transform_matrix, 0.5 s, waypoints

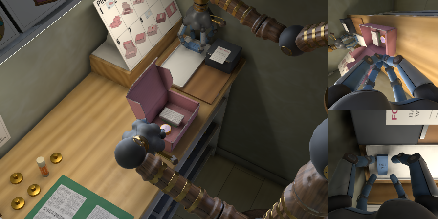R 727 -495 857, 0 0 -100, 69 72 -1, 70, tips 0 -45 179, 45 0 179, 0 45 179, -44 0 179. L 582 86 934, 21 -71 -67, -64 41 -64, 0, tips 0 7 179, 9 -2 181, 0 -11 179, -10 -2 180. Base. Camera 171 737 1983, 32 -56 -77, -85 -53 4
right matrix: -0.725 0.689 -0.003 0.727 0.689 0.725 -0.004 -0.495 -0.001 -0.005 -1.000 0.857; gripper: 0.070; thumb: 0.000 -0.045 0.179; index: 0.045 0.000 0.179; middle: 0.000 0.045 0.179; ring: -0.044 0.000 0.179
left matrix: -0.736 -0.642 0.215 0.582 -0.569 0.415 -0.710 0.086 0.367 -0.645 -0.671 0.934; gripper: 0.000; thumb: 0.000 0.007 0.179; index: 0.009 -0.002 0.181; middle: 0.000 -0.011 0.179; ring: -0.010 -0.002 0.180
base: 0.000 0.000 0.000

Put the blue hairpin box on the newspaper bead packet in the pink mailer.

right matrix: -0.725 0.689 -0.001 0.728 0.689 0.725 -0.005 -0.495 -0.003 -0.005 -1.000 0.831
left matrix: -0.736 -0.642 0.215 0.583 -0.569 0.415 -0.710 0.086 0.367 -0.645 -0.671 0.934; thumb: 0.000 -0.018 0.163; index: -0.028 0.000 0.153; middle: 0.000 0.023 0.154; ring: 0.028 0.000 0.153
base: 0.000 0.000 0.001
